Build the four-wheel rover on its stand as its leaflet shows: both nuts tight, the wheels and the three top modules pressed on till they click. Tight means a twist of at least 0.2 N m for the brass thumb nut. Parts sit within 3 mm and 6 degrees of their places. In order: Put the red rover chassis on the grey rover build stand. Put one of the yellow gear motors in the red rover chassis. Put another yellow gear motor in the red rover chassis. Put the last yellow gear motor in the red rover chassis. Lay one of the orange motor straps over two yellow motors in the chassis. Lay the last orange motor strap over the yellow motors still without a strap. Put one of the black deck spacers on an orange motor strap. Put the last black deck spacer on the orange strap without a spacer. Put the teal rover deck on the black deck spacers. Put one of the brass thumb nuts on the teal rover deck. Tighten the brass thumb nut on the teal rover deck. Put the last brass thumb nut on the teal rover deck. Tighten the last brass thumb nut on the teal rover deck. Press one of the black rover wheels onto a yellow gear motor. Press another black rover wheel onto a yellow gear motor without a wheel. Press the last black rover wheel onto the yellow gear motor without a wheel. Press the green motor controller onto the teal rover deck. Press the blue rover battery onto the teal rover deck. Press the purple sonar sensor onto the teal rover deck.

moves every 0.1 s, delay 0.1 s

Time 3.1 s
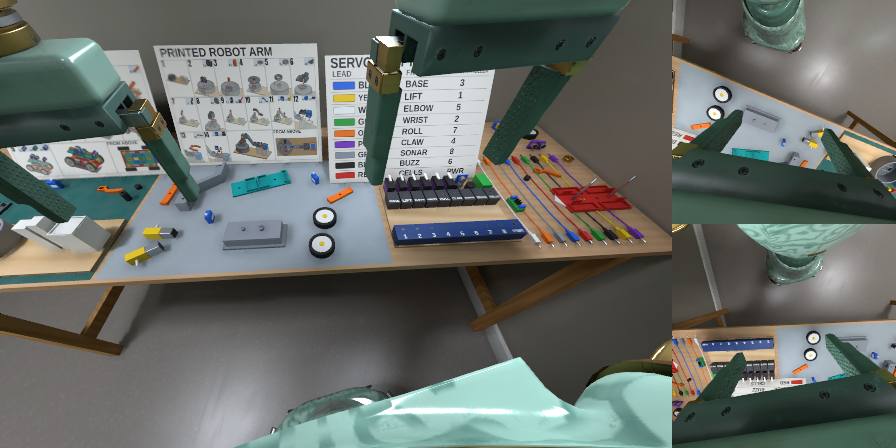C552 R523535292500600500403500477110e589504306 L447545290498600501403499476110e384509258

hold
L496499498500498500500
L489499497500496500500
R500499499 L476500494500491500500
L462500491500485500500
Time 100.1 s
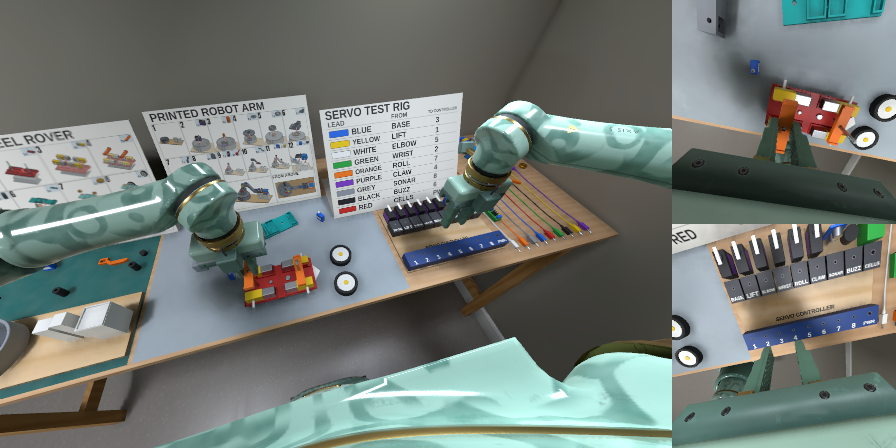C552 R566604330501600500597499526031e624539287 L453610303501600499597499525017e389555272

hold
L500504500
L500509499
L500515499
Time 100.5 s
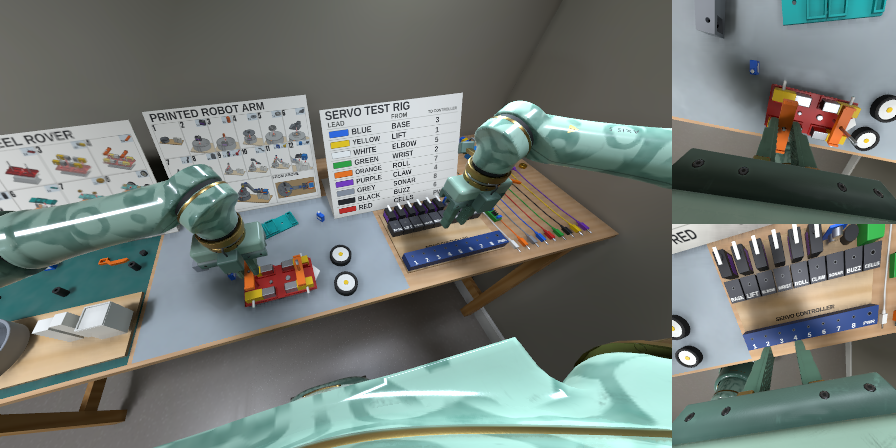C552 R566604330501600500597499526031e624539287 L454612303501600499597499525017e389556272

L500520500
L499520500
L499515499
L499510499
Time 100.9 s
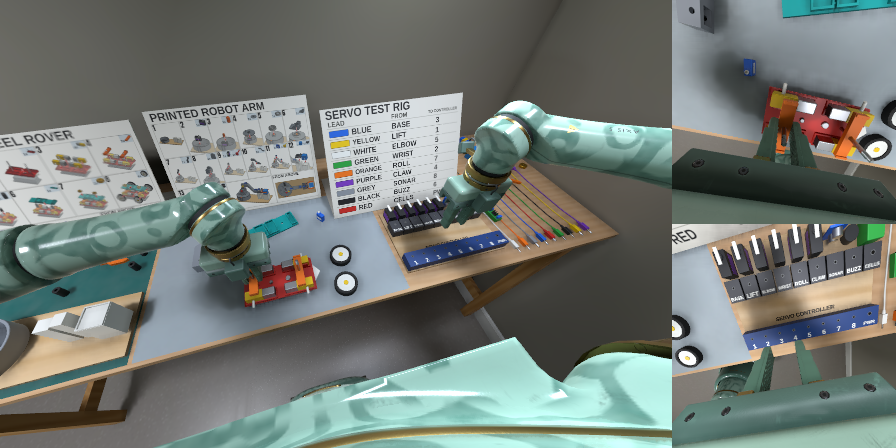C552 R566604330501600500597499526031e624539287 L453619303501600499597499525017e389560271

L500506499
L500503500
L499501500500500500500
hold
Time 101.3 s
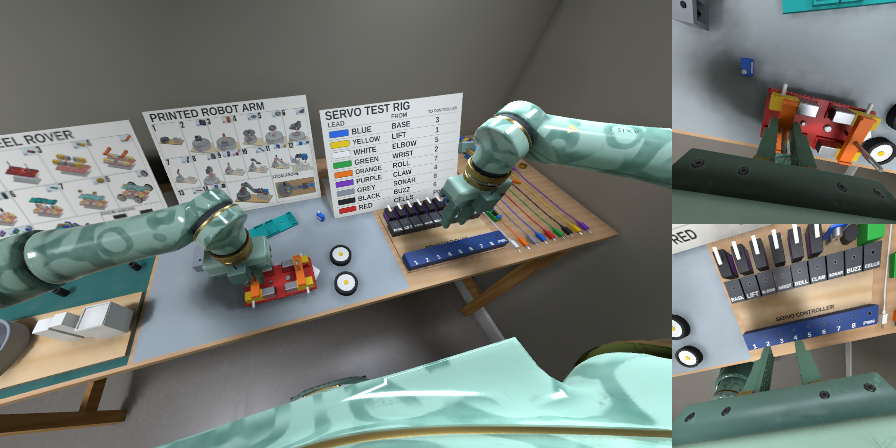C552 R566604330501600500597499526031e624539287 L453621303501600499597499525017e389561271

hold
L500501500500500500514
hold
hold
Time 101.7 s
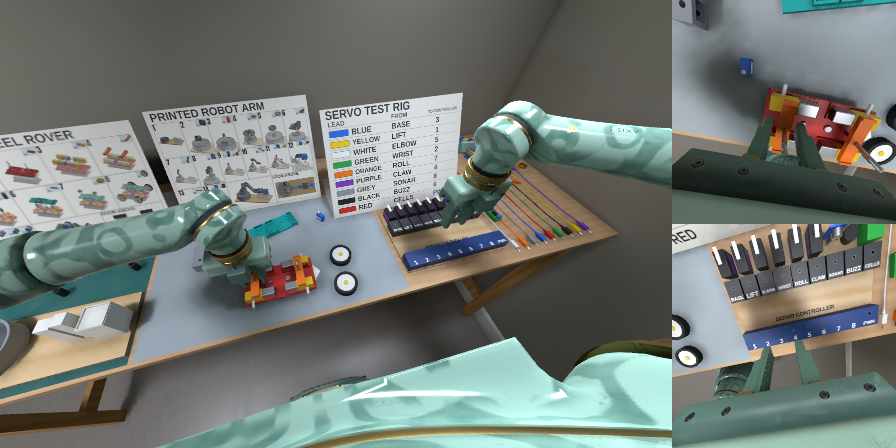C552 R566604330501600500597499526031e624539287 L454621303502600499597499525031e390562271

hold
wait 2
L500488499
L500476499
L500467499
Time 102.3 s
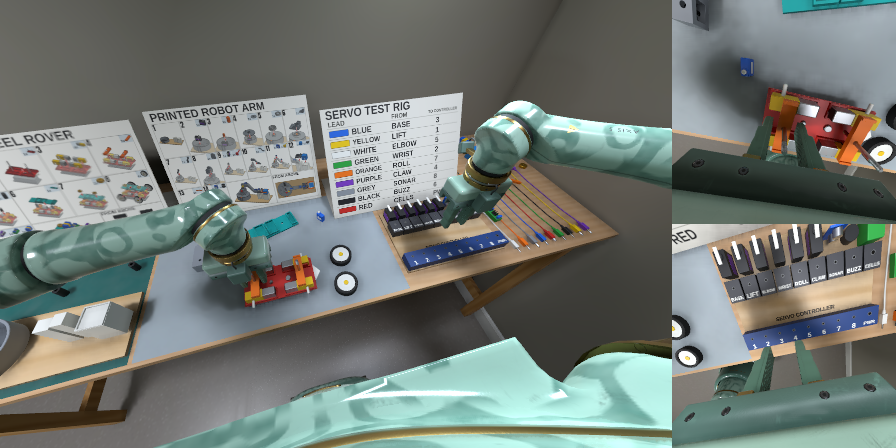C552 R566604330501600500597499526031e624539287 L454618303502600500597499525031e389559271

L499466500
L494475500
L486488499500500500503
L471498499
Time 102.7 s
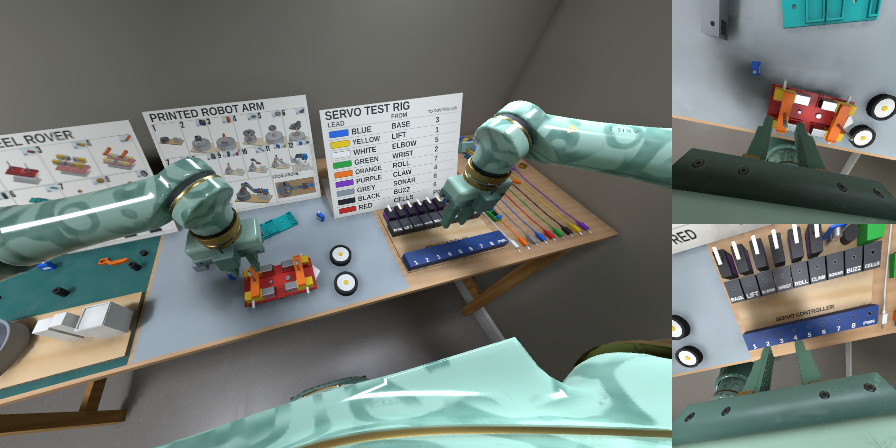C552 R566604330501600500597499526031e624539287 L452606303502600500597499525031e386553270

L455501499
L445502499
L441502499
L440502498
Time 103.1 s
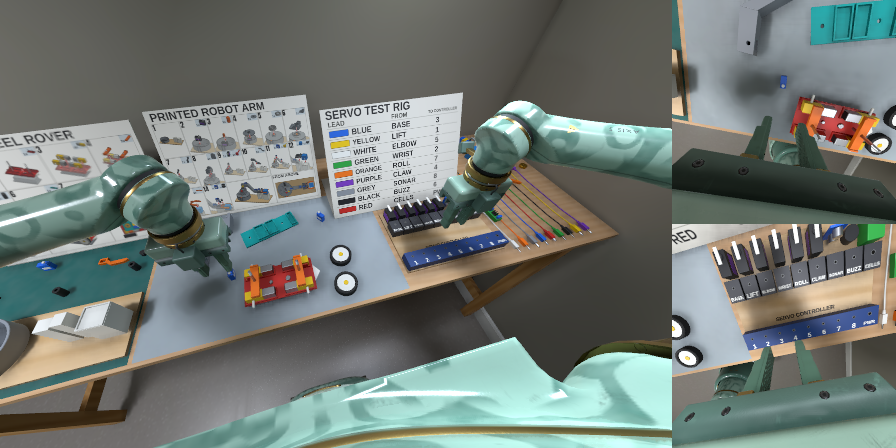C552 R566604330501600500597499526031e624539287 L432607302502600500597498525034e374550256

L440502497
L440502498
L439502499
L439502499
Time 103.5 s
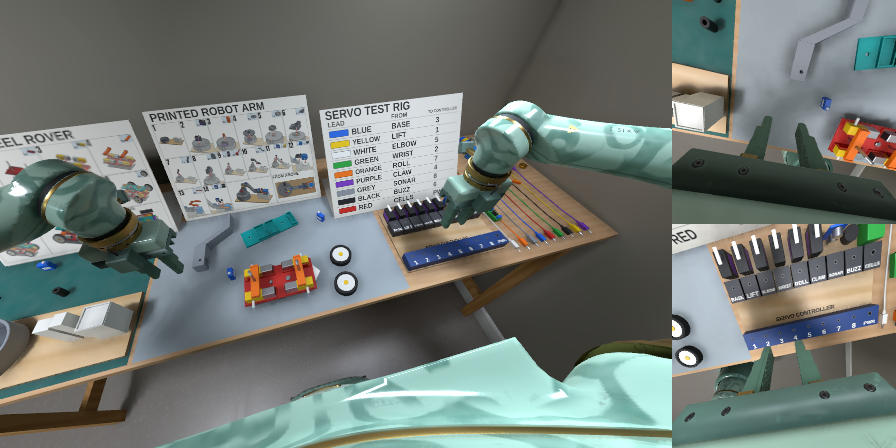C552 R566604330501600500597499526031e624539287 L407608302502600500597498525034e367547240

L439503499
L439504499
L439505499
L440504499
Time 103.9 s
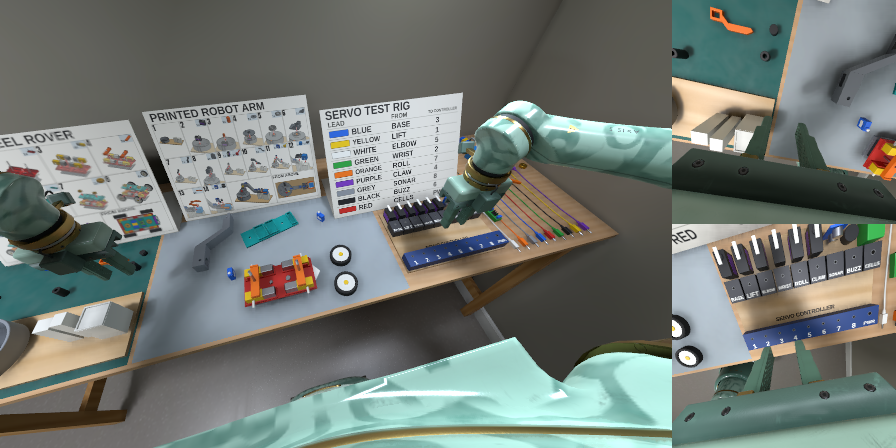C552 R566604330501600500597499526031e624539287 L380609302502600500597498525034e364546231

L441503499
L441502499
L441502498
L442501499500499501500
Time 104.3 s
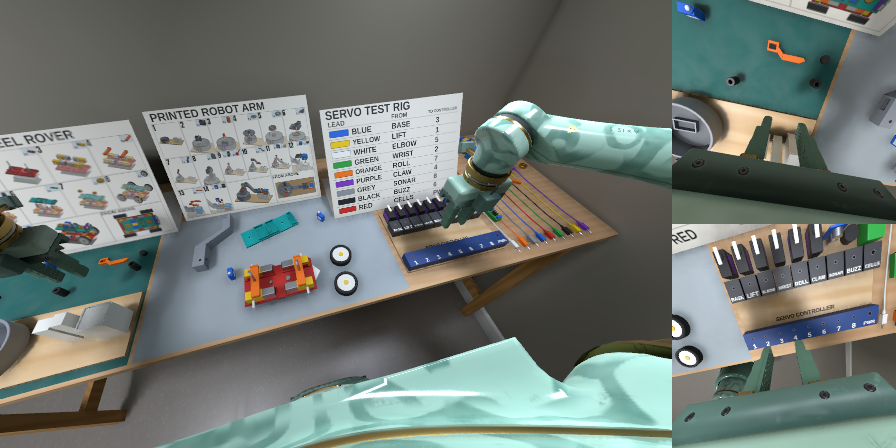C552 R566604330501600500597499526031e624539287 L355611301502600500597498525034e364546230

L446501500
L461505500
L477511500
L490520500
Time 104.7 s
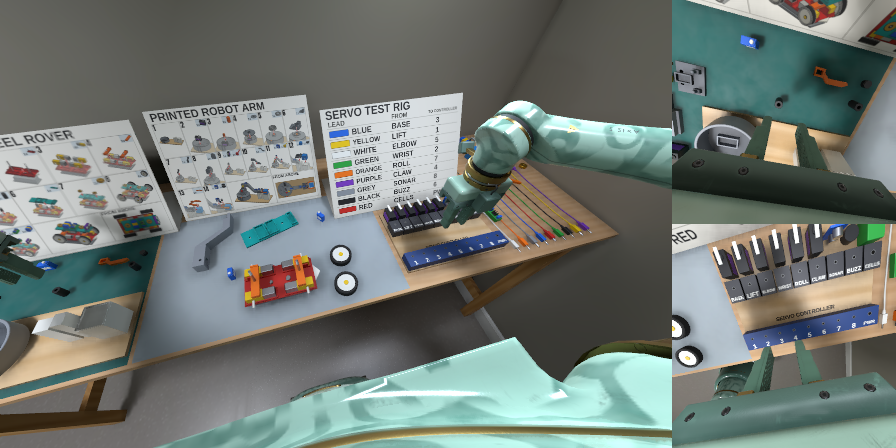C552 R566604330501600500597499526031e624539287 L335613300502600499596498526034e366547236

L497525501
L500522501
L501514501
L501507500
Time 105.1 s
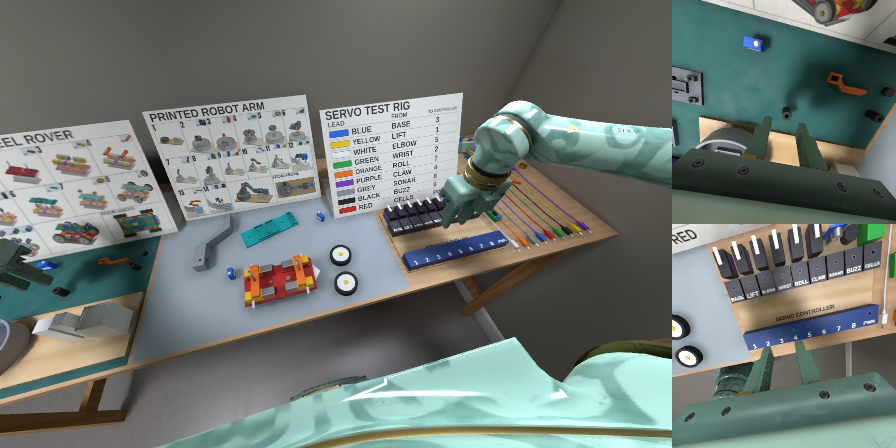C552 R566604330501600500597499526031e624539287 L333622300502600499596498526034e367551238

hold
hold
hold
L501506499
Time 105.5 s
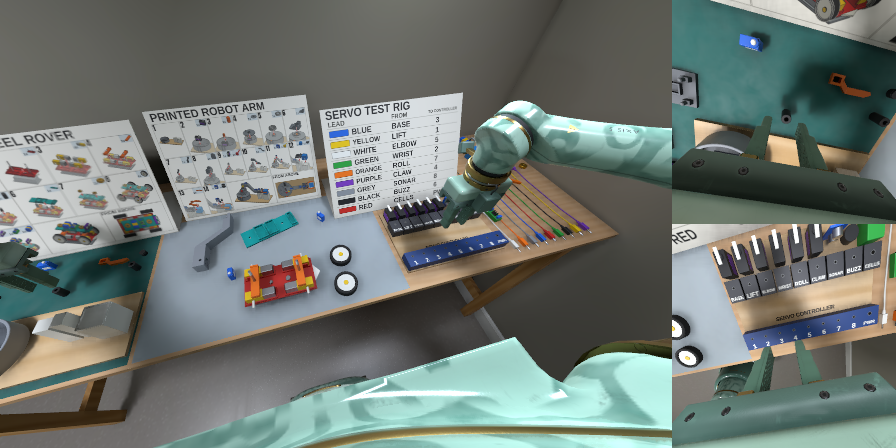C552 R566604330501600500597499526031e624539287 L334623301502600499596499526034e367551238

L502514499
L502519499
L501520500
L501515500
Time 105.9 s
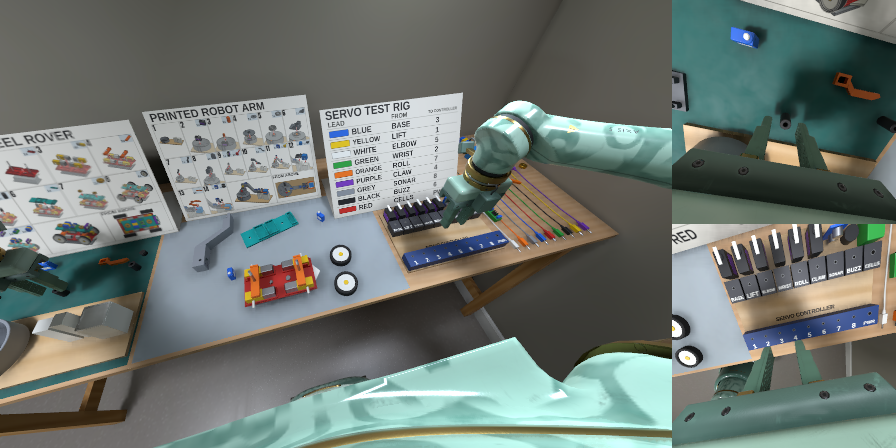C552 R566604330501600500597499526031e624539287 L334630300502600499597499526034e368555240

L501509500
hold
hold
hold
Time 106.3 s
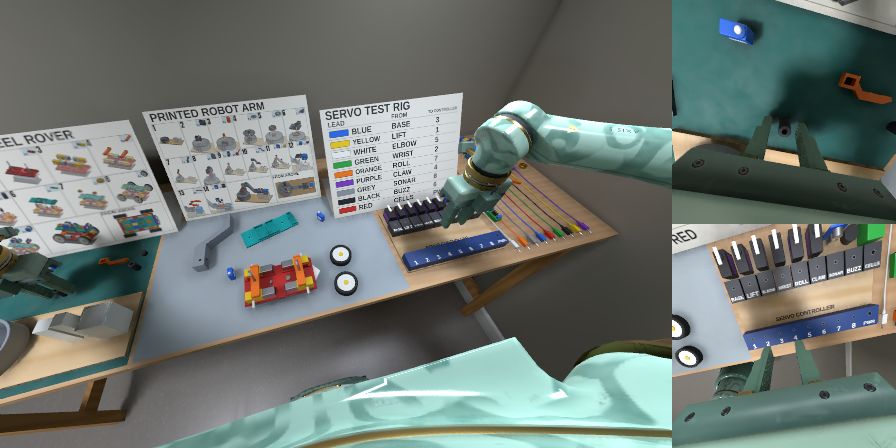C552 R566604330501600500597499526031e624539287 L334633301502600499596499526034e368556240

L500500500500500500474
hold
hold
hold
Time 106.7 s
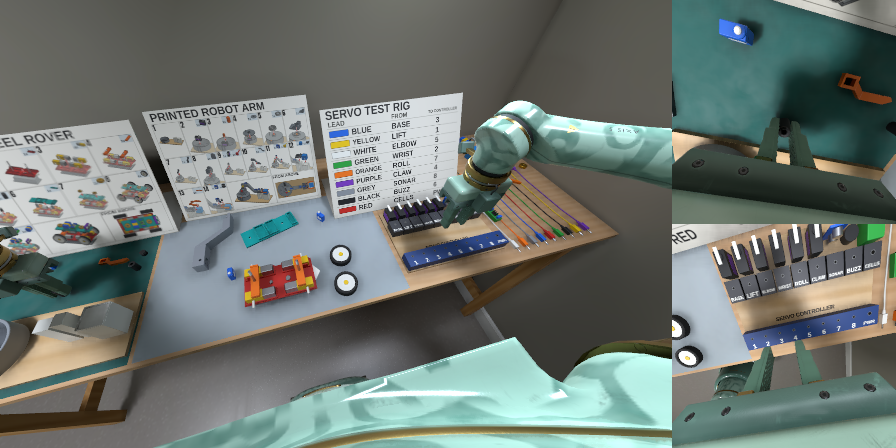C552 R566604330501600500597499526031e624539287 L334633301502600499596499526015e369556241

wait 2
L500491499
L501481499
L505465500
L512453499
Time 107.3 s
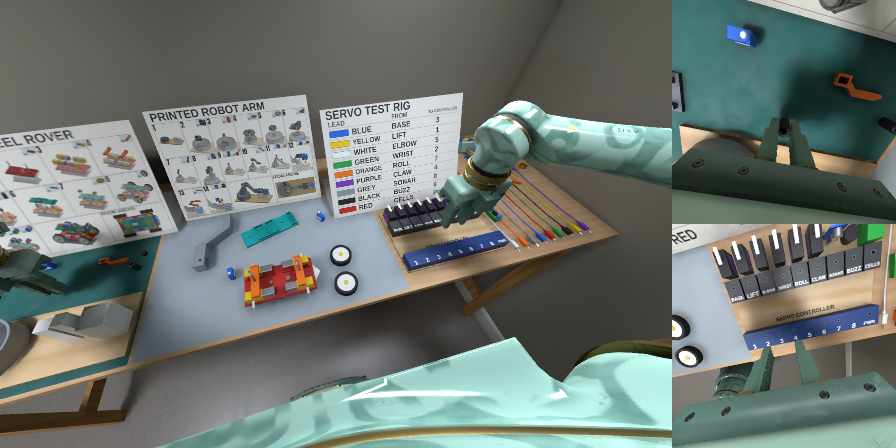C552 R566604330501600500597499526031e624539287 L335625301501600500596499526015e367552238

L527453494
L543461489
L555475491
L560487497
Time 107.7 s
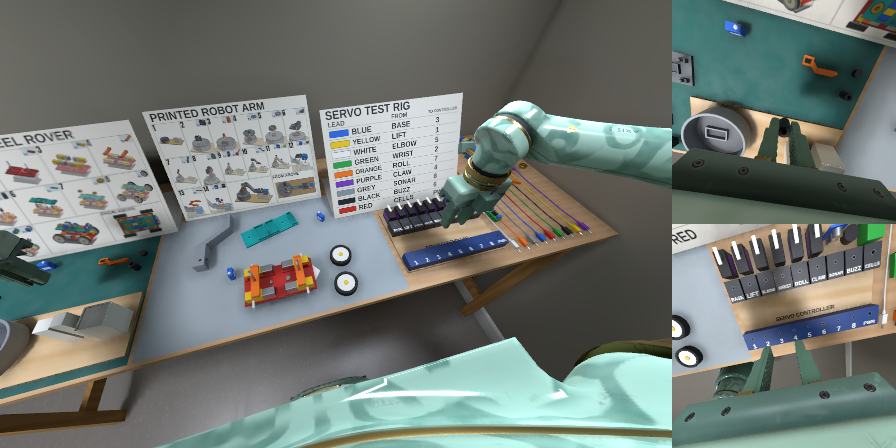C552 R566604330501600500597499526031e624539288 L351609298501600500597499526015e364545227

L561495502
L562498504e501499508
L563499503e502500513
L563498502e503502516
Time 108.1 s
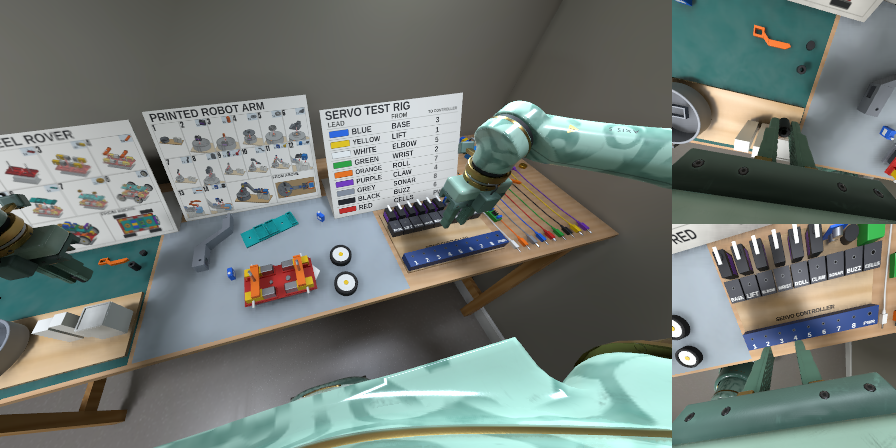C552 R566604330501600500597499526031e624539287 L377607299501600500596499526015e364545228

L562498502e504504520
L562498502
L562497502
L562496503
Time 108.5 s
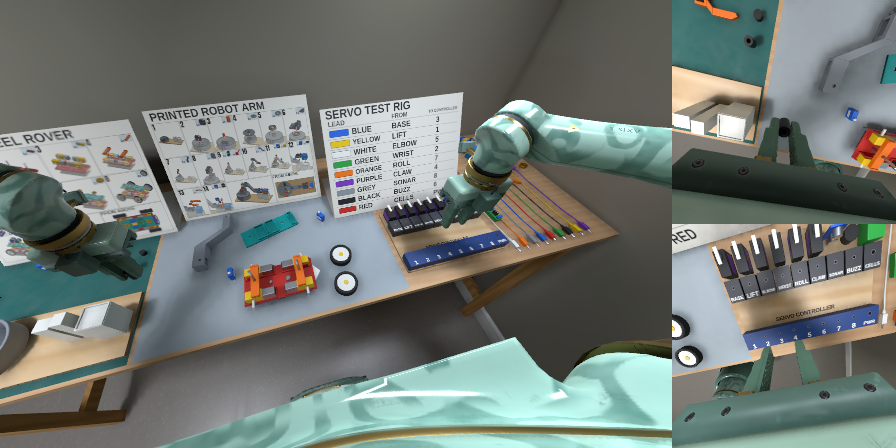C552 R566603330501600500597499526031e624539287 L403606300501600500596499526015e366546238

L562497503
L562498503
L561498503500501499500
L561497502
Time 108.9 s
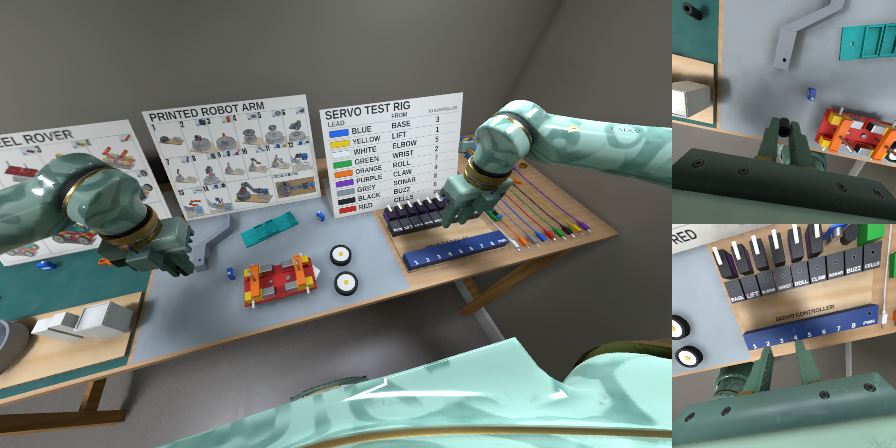C552 R566603330501600500597499526031e624539287 L429605301501600499597499526015e374549255

L559497502
L554498501
L540498501
L525498501
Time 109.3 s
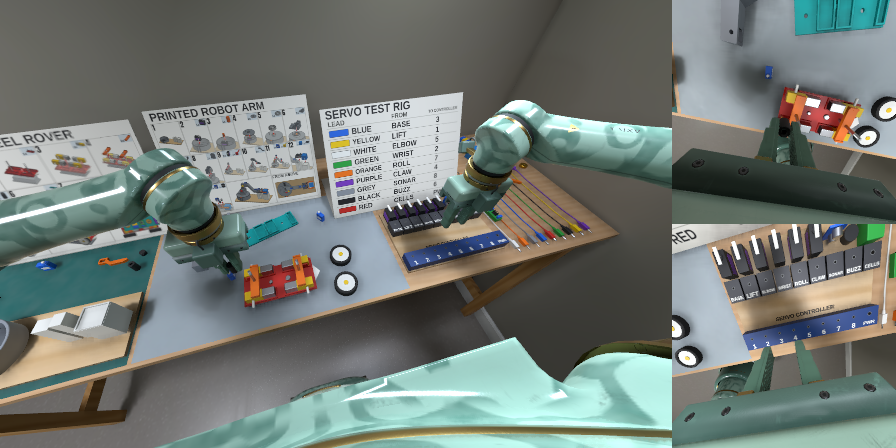C552 R566603330501600500597499526031e624539287 L451604302501600499597499526015e386552271

L511499500
hold
hold
L500499500
hold
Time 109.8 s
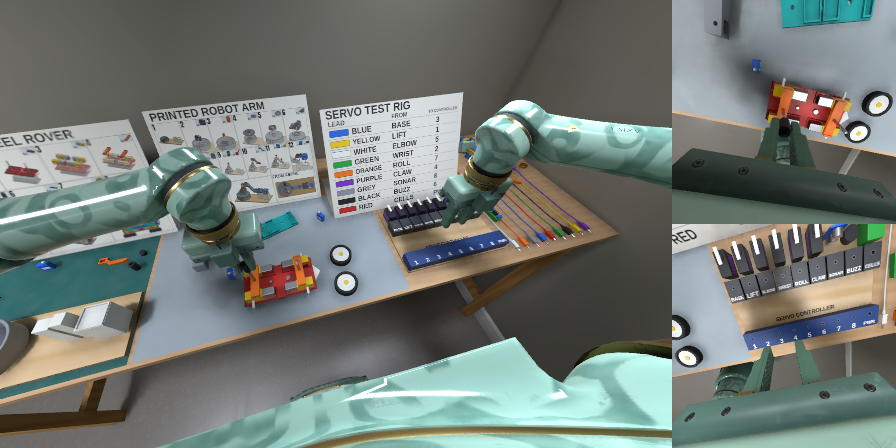C552 R566603330501600500597499526031e624539287 L454604302502600499597498526015e388552273

L500501500
L499503499
L499504499
L499504499
L499505499
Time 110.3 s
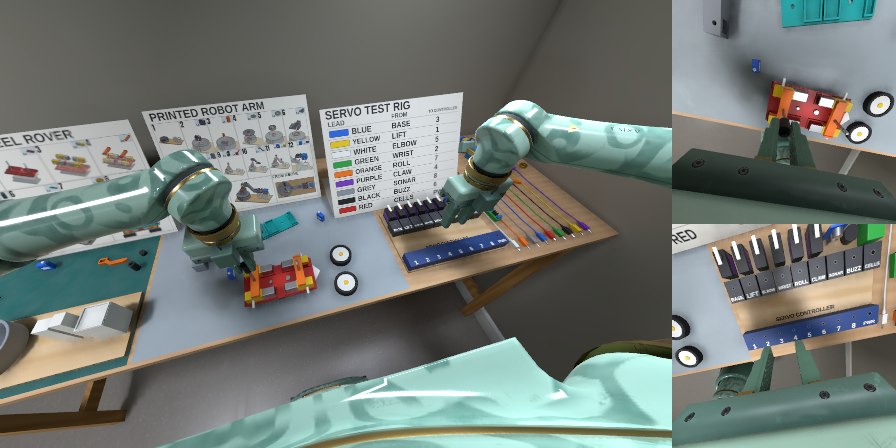C552 R566603330501600500597499526031e624539287 L454605302502600499597498526015e388553272

L500506499
L500504500
hold
hold
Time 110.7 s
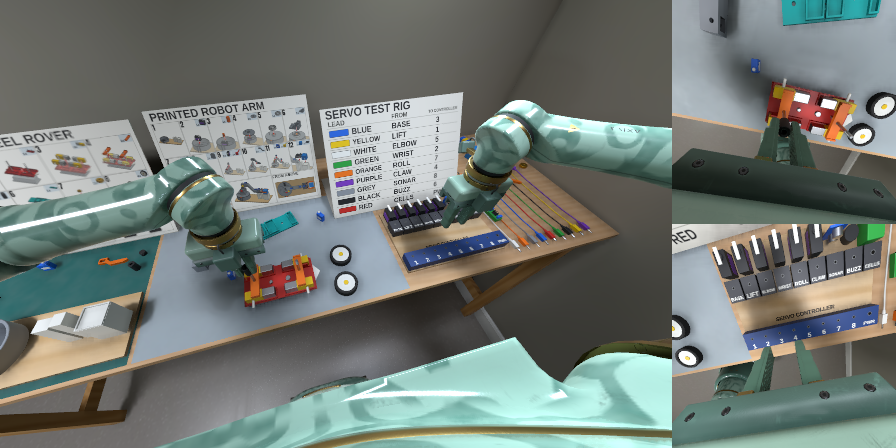C552 R566603330501600500597499526031e624539287 L454607302502600499597498526015e388554272

hold
L500506499
L500513499
L500518499
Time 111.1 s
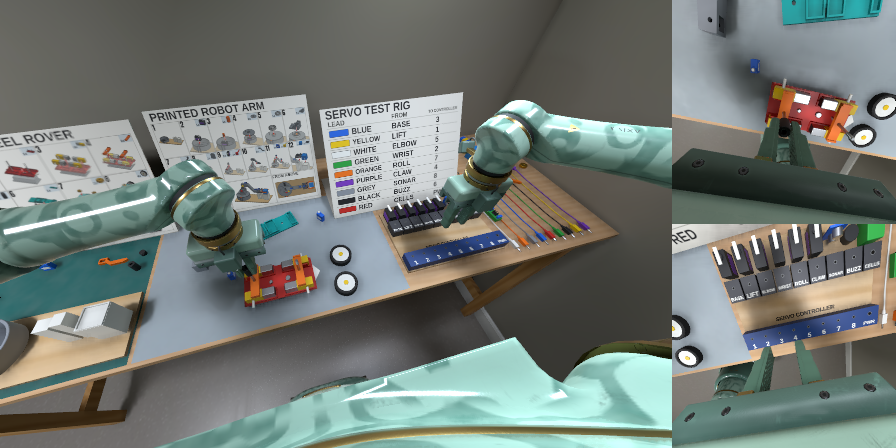C552 R566603330501600500597499526031e624539287 L454610302502600499597498526015e388556272

L500519499
L500515499
L500509499
L500504499
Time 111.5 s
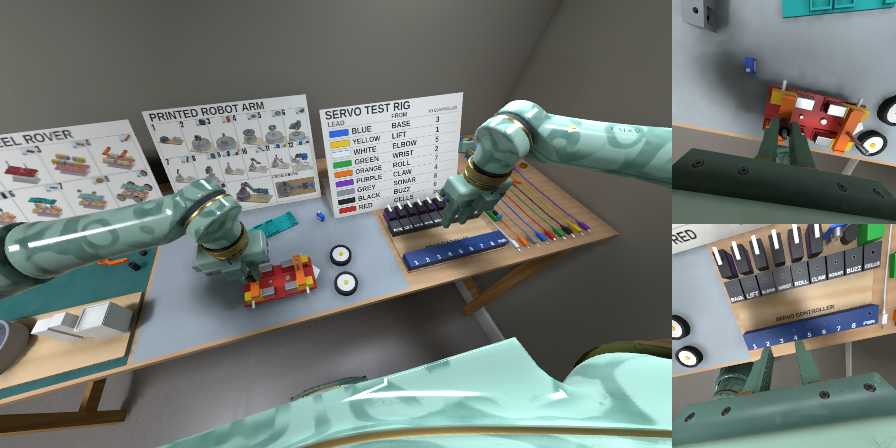C552 R566603330501600500597499526031e624539287 L454616302502600500597498526015e389559271

hold
hold
L500500500500500500514
hold
hold
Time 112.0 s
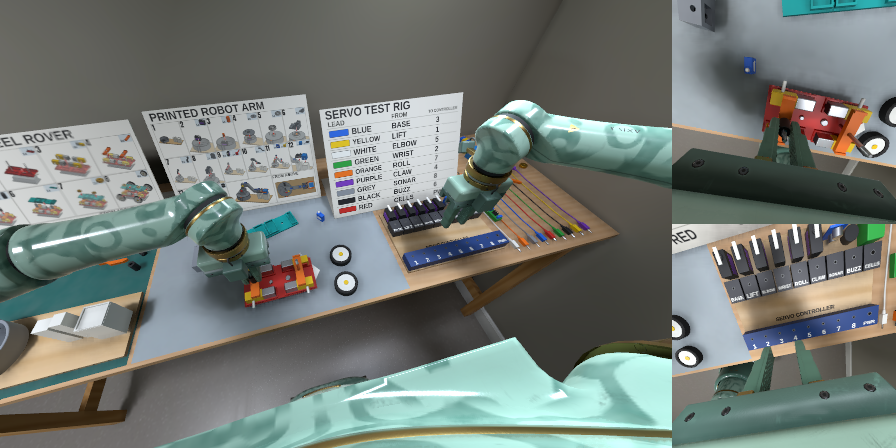C552 R566603330501600500597499526031e624539287 L454617302502600499597498526029e389559271

hold
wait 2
L500483499
L500468500
L499466500
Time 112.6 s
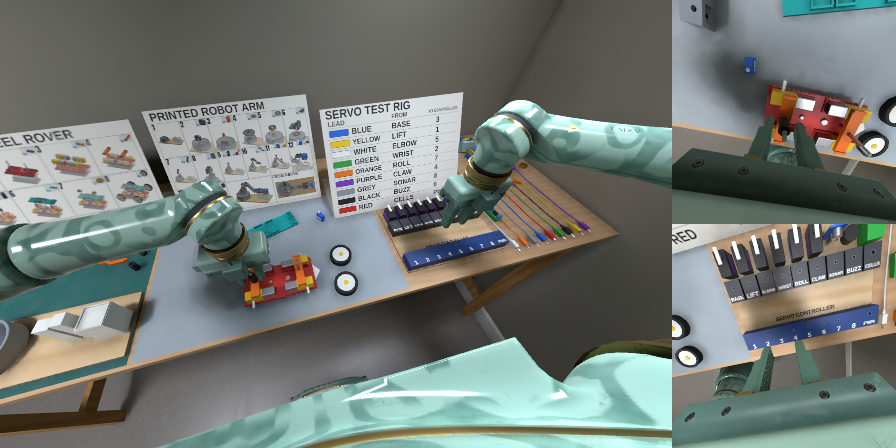C552 R566603330501600500597499526031e624539287 L454612302502600500597498526029e388556272

L496474500
L485486502
L472495504499500500505
L458500507
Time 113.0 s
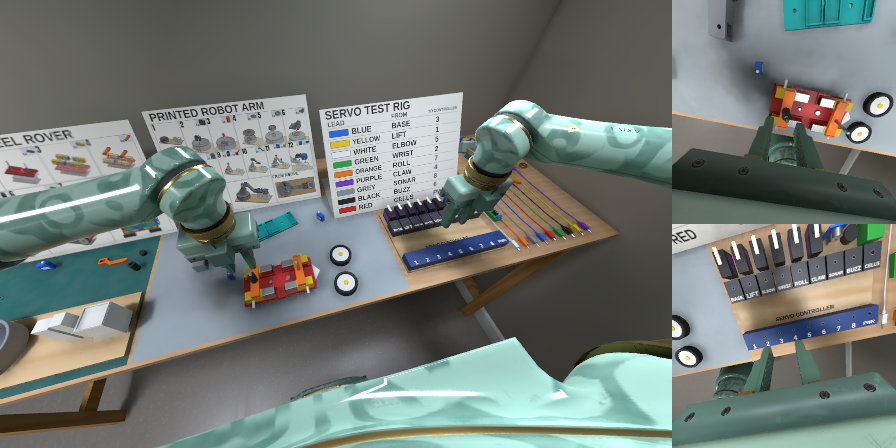C552 R566603330501600500597499526031e624539287 L449603303502600499597498525030e384551269

L447500510
L441499510
L438499509
L439500510
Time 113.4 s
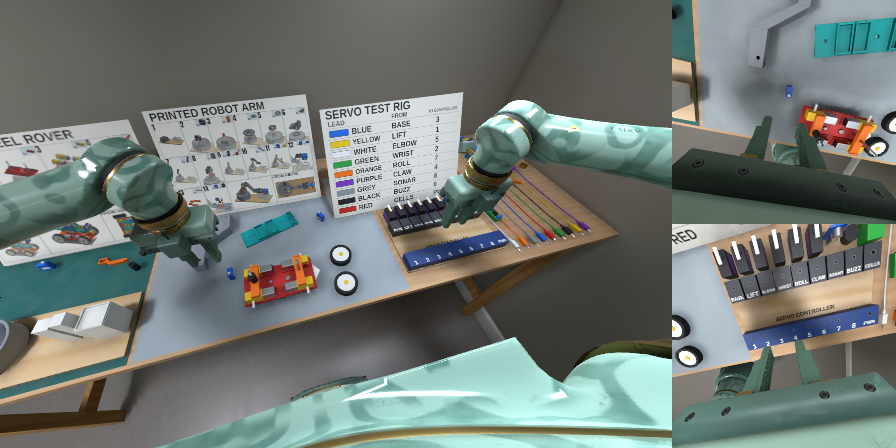C552 R566603330501600500597499526031e624539287 L427603307502600499597498525034e374547255

L440501511
L440501512
L439500511
L439500511
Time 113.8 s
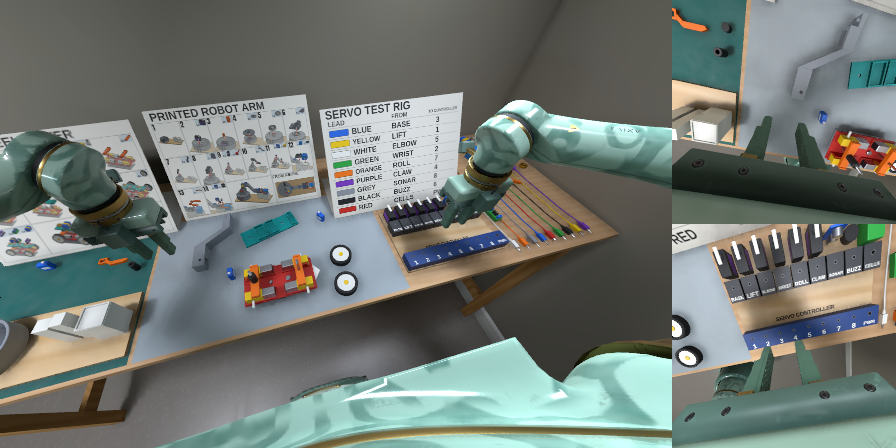C552 R566603330501600500597499526031e624539287 L401604312503600499597498525034e369545246

L441500511
L445500510
L452502509
L467513506
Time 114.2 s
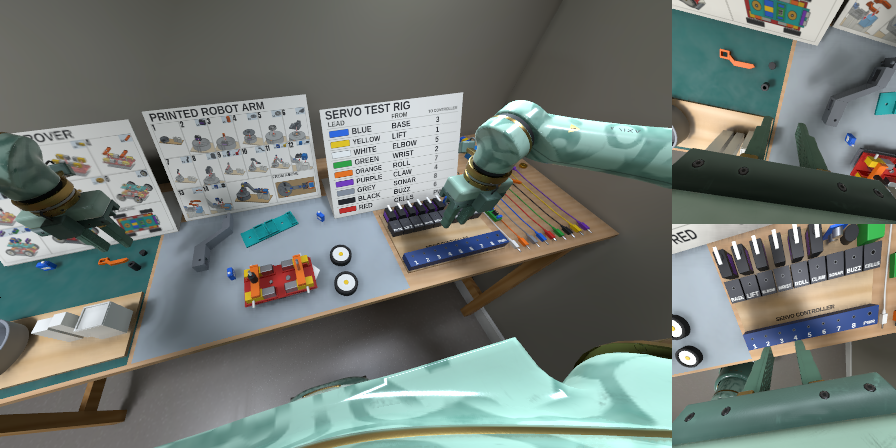C552 R566603330501600500597499526031e624539287 L376604316503600499597498526034e368544245

L482525504
L493536502
L499539501
L501531500
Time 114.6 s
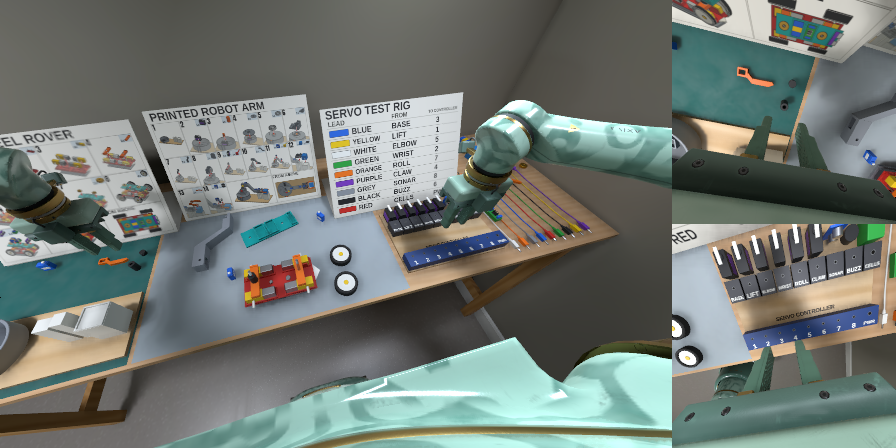C552 R566603330501600500597499526031e624539287 L369615317502600498597498525034e370550247

L501518500
L501507500
hold
hold
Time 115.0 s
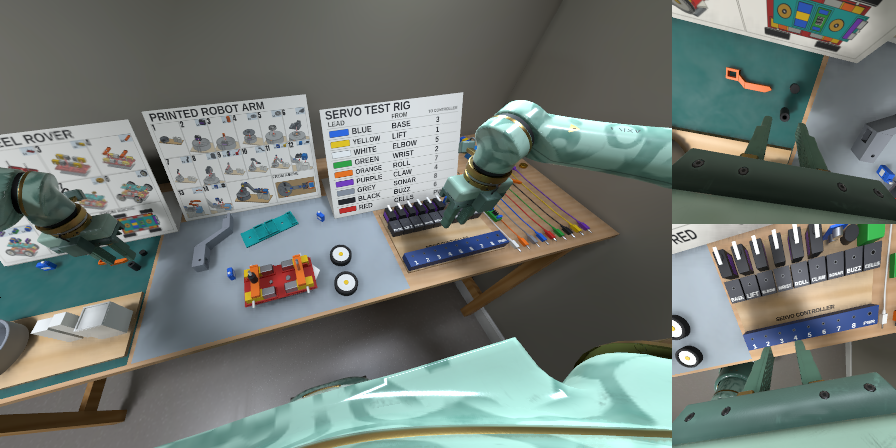C552 R566603330501600500597499526031e624539287 L369622318502600499597498525034e370552247

hold
L500500500500499500489
hold
hold
